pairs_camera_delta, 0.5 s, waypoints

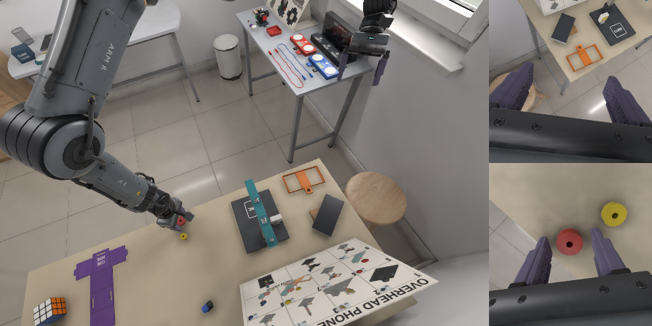R -244 218 831, 10 51 86, -13 86 -49, 54. L 350 -259 678, -17 95 26, -94 -23 25, 94. Base. Camera 818, -10 -51 -86

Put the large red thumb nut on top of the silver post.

R: position x=+0 y=+3 z=+2 rotation rx=+0.4 ry=-0.3 rz=+0.1 grip=-40 | L: position x=+0 y=+0 z=+0 | base forward=+0 left=+0 turn_left=+0.0
